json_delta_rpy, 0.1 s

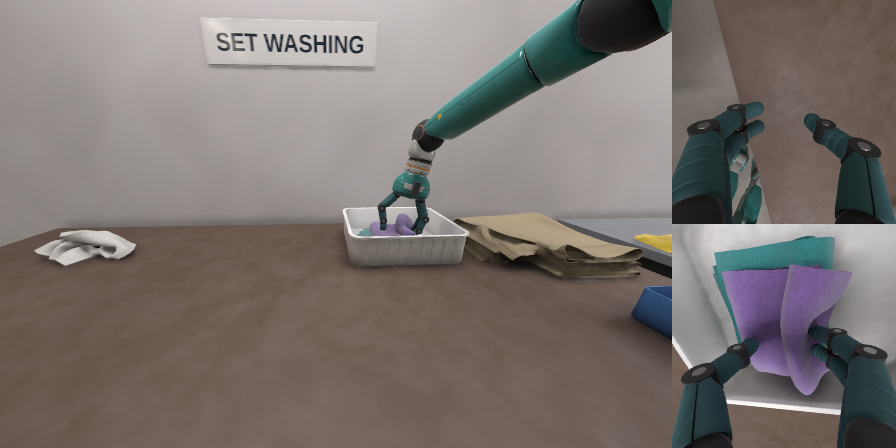R 482 -557 68, 15 14 -98, -71 -67 -21, 57, tips 0 -37 145, 12 36 147, -12 38 147. L 604 258 217, 20 3 -98, 64 -76 11, 44, tips 0 31 145, 12 -30 147, -12 -30 147. Base. Head -42 20. Camera 177 -62 282, 70 -63 -34, -67 -74 0

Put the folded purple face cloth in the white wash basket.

{"right": {"grip": 0.50, "middle": {"middle_x": 0.0, "middle_y": -1.4, "middle_z": 0.0}}}
